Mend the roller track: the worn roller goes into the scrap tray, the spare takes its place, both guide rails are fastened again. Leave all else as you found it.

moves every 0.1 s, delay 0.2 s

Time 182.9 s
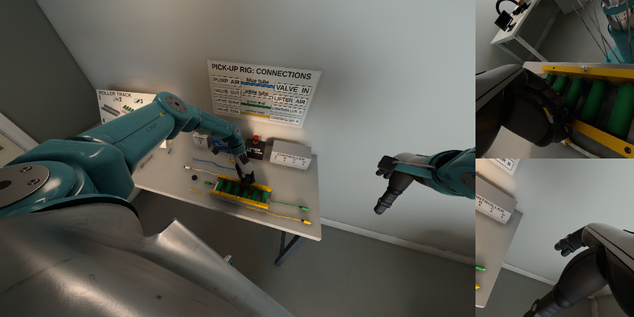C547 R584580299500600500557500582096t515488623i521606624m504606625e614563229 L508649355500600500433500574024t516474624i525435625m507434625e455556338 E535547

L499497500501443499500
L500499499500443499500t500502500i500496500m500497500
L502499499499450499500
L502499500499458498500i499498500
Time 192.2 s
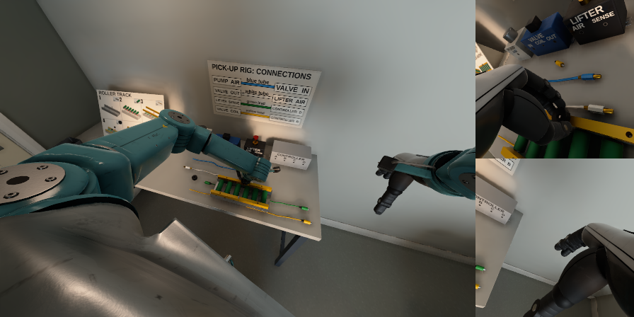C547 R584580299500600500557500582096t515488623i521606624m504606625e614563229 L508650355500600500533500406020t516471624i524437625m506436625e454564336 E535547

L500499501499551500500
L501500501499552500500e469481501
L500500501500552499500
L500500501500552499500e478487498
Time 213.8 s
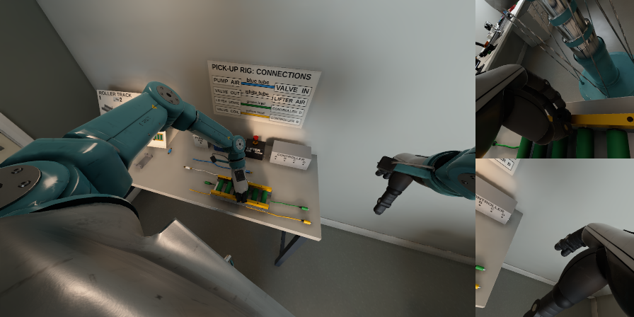C547 R584581299500600500557500582096t515488623i521606624m504606625e614563229 L501649334500600500467500594019t516472624i524437625m506437625e453550340 E535547

L501500500500499500500t500501500i500499500m500498500
L501499500500491500500t500501500i499498500m500498500e489504500
L500498500500470500500t500502500i499498500m500497500e465503498
L499497500500450500500t499505499i500494499m500494500
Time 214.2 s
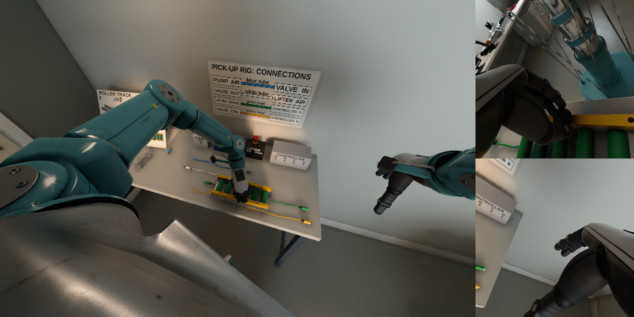C547 R584581299500600500557500582096t515488623i521606624m504606625e614563229 L502649334500600500464500593024t517474625i525435626m506436625e451550339 E535547

L499497500500442499500i500494500
L500498500500447499500t499502499i500496500
L501499500500466499500t499500500
L500499500500484499500m500499500
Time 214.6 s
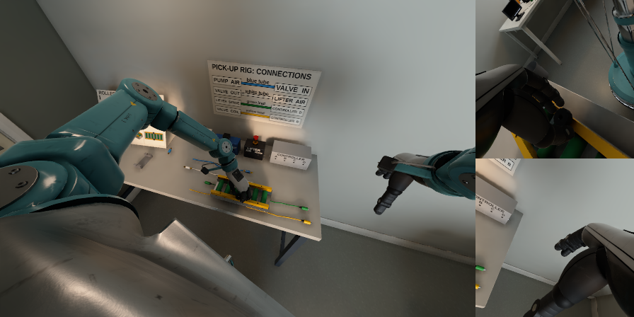C547 R584580299500600500557500582096t515488623i521606624m504606625e615563229 L502648334500600500412499548034t516479624i524430625m506430625e435546338 E535547

L500500500500492500500
L500500500500493500500t500499500
L500500499500493500500
L500500500500493500500
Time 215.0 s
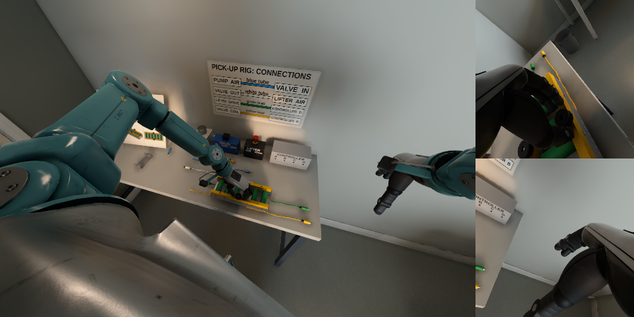C547 R584580299500600500557500582096t515488623i521606624m504606625e614563229 L502648334500600500403500523034t515478624i524429625m506429625e435544338 E535547

L501500500500493500500
L502500500500493499500
L500500500500493500500
L498501500500493501500e496501499
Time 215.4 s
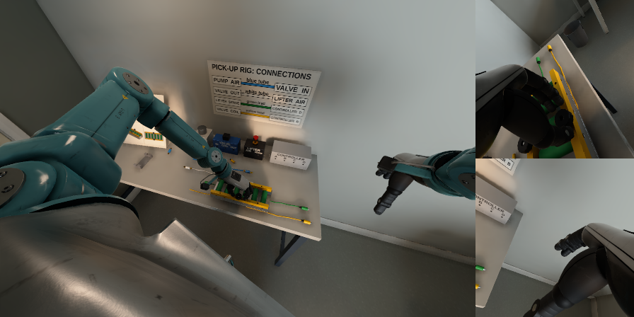C547 R584580299500600500557500582096t515488623i521606624m504606625e614563229 L502648334501600500401501511034t515478624i524429625m506429625e435543338 E535547

L499500500500493501500
L499500500500493501500
L499500500500493500500
L500500499500493499500
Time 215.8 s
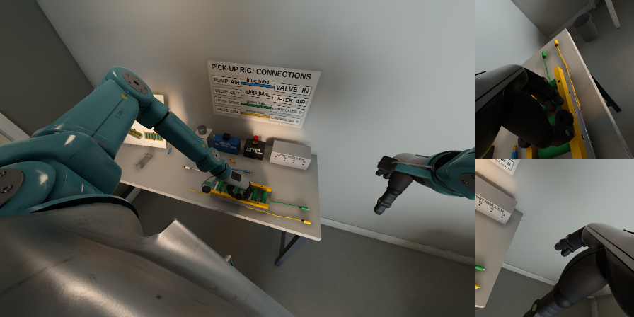C547 R584580299500600500557500582096t515488623i521606624m504606625e614563229 L502648334500600500400500502034t515478624i524429625m506429625e434543338 E535547

L500500500500493500500
L500500500500491500500
L501500499500475500500
L501501500500455500500
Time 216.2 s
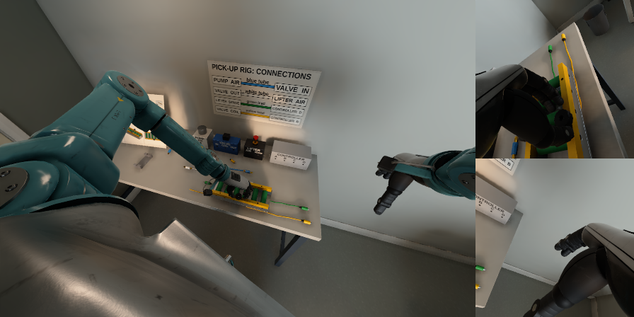C547 R584580299500600500557500582096t515488623i521606624m504606625e614563229 L502648334500600500400500492034t515478624i524429625m506429625e431545337 E535547

L499500501500444500500
L499499501501441500500
L500500500501441500500
L501500500501441499500e535531500
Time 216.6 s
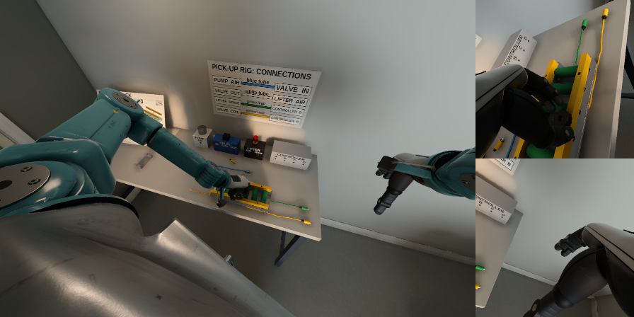C547 R584580299500600500557500582096t515488623i521606624m504606625e615563229 L502648335499600499427499432034t515478624i524429625m506429625e428558334 E535547

L501500500501441500500
L501500500501441500500e543525497
L500501499501441500500
L501502500501442501500e536522491
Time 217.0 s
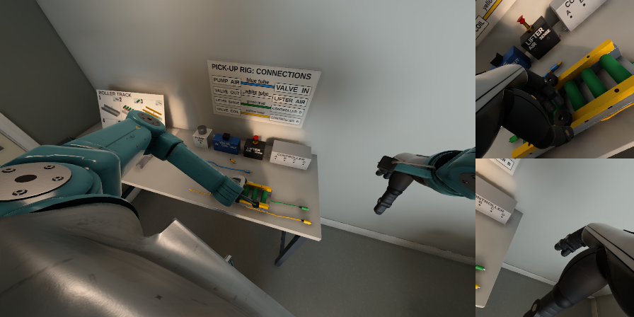C547 R584580299500600500557500582096t515488623i521606624m504606625e614563229 L501648334500600499516499401034t515478624i524429625m506429625e443570333 E535547

L501503499500460501500
hold
L500500500500497500500
L500500500
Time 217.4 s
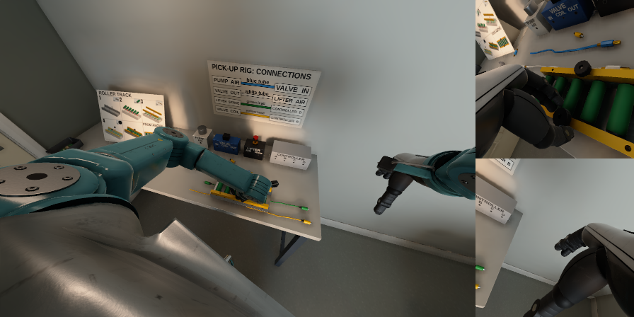C547 R584581299500600500557500582096t515488623i521606624m504606625e614563229 L501649334500600500567500426034t515478624i524429625m506429625e453577330 E535547

Lt500499500i500501500m500501500
L501501500500501500500t500495500i500505500m500504500
hold
L500500500500502500500t500496500i500505500m500504500
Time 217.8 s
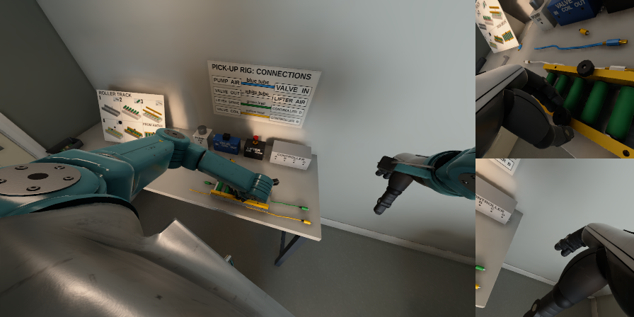C547 R584581299500600500557500582096t515488623i521606624m504606625e614563229 L502649334500600500568500426033t515477624i524430625m506429625e453577330 E535547

Lt500496500i500505500m500504500
L500500500500502500500t500496500i500505500m500504500
L500500500t500499500i500501500m500501500
L500500500500502500500t500493498i499504499m500503499
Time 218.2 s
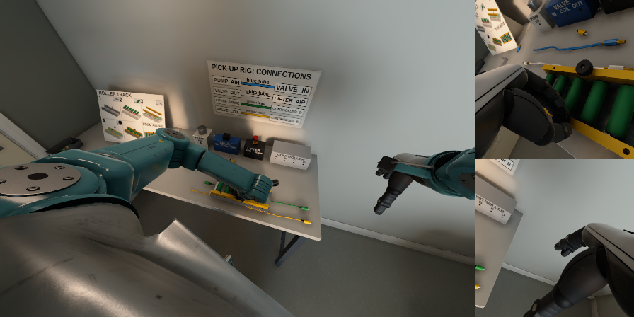C547 R584581299500600500557500582096t515488623i521606624m504606625e614563229 L502649334500600500565500424022t515472625i524436626m506434625e453577330 E535547

L500500500500503500500t501486496i499507498m500506498
L500500500500518500500t501482495i498509497m500508497
L500500500500538500500e481484508
L500500500500549500500t501482495i499510497m499509497
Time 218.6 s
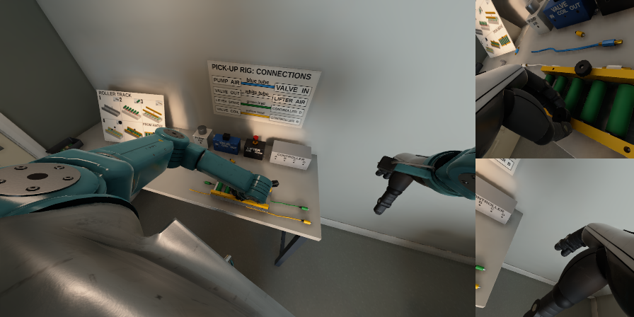C547 R584581299500600500557500582096t515488623i521606624m504606625e614563229 L502649334500600500556500417020t516471624i524436626m507435625e451576331 E535547

L500500500500552500500i499510497
L500500500500552500500e466475505
L500500500500552500500t501482494
L500500501500552500500e467473501
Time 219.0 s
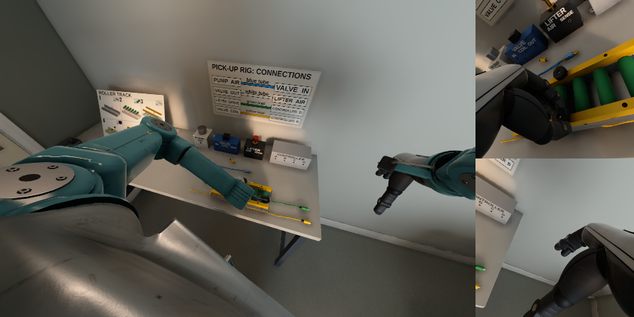C547 R584581299500600500557500582096t515488623i521606624m504606625e614563229 L502649334499600500484500401020t516471624i524437625m506435625e438566334 E535547

L500500501499552499500
L500500501499552500500
L500500500499552500500e485481499
L501501500499552499500
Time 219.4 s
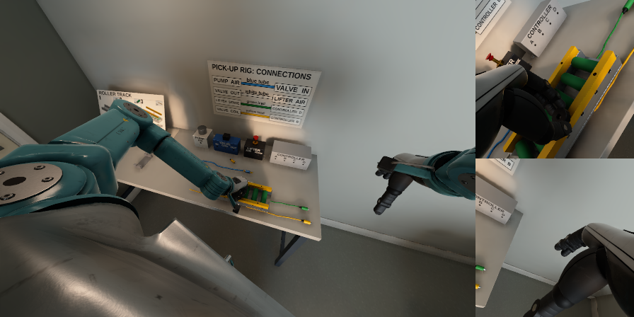C547 R584581299500600500557500582096t515488623i521606624m504606625e614563229 L502649334499600500426500433020t516471624i524437625m506436625e426556334 E535547

L502500500500551499500
L502500501500539499500
L502499501500524499500
L501499501500515500500e512495503
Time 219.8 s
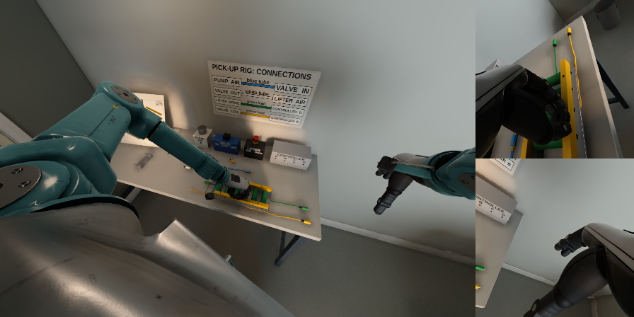C547 R584580299500600500557500582096t515488623i521606624m504606625e615563229 L502649334500600501400500502020t515471624i524438625m506436625e433545338 E535547

L501500501500513501500
L501500501500514502500e505502501
L501500501500514501500
L501500501500513500500
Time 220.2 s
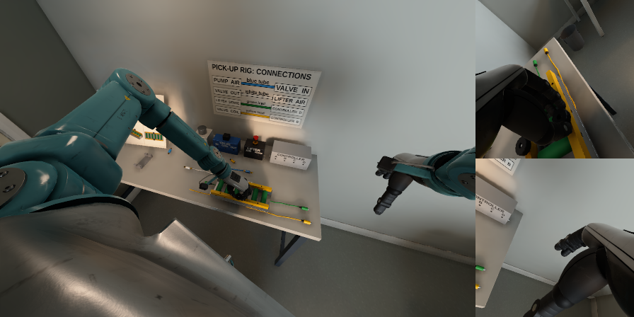C547 R584581299500600500557500582096t515488623i521606624m504606625e615563229 L502649334500600501404500526020t516472624i524438625m506436625e437544339 E535547

L501500500500516500500
L502500500500531500500e508513500
L502500500500545500500e512523499
L501500501500550500500e522524500
